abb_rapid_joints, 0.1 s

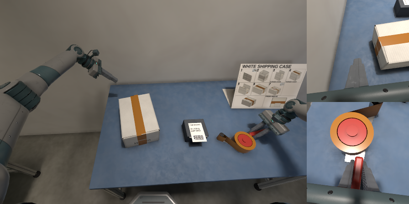R joints 48 66 -77 64 109 -68 63, 494 -576 797, -9 36 -93, 97 23 0, 22. L joints 68 33 -66 51 104 -70 110, 793 240 968, 14 -60 -79, -97 -22 0, 0. Torso joints 823. Base. Head 0 50. Camera 133 -2 1544, 64 0 -77, 0 -100 0
T_ROB_R: MoveAbsJ [48.3,66.5,-77.4,64.4,109.1,-67.7,63.2], vmax, fine, tool0;
T_ROB_R: g_MoveTo 21.9;
T_ROB_L: MoveAbsJ [67.6,33.4,-66.5,51.1,104.4,-70.5,110.0], vmax, fine, tool0;
T_ROB_L: g_MoveTo 0.0;
Set_torso [823.5];
Set_base [0.0,0.0,0.0];
Set_head [0.0,50.1];

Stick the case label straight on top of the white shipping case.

T_ROB_R: MoveAbsJ [48.3,66.4,-77.4,64.4,109.1,-67.7,63.3], vmax, fine, tool0;
T_ROB_R: g_MoveTo 49.9;
T_ROB_L: MoveAbsJ [67.6,33.4,-66.5,51.0,104.4,-70.5,110.0], vmax, fine, tool0;
T_ROB_L: g_MoveTo 0.1;
Set_base [0.0,0.2,0.0];
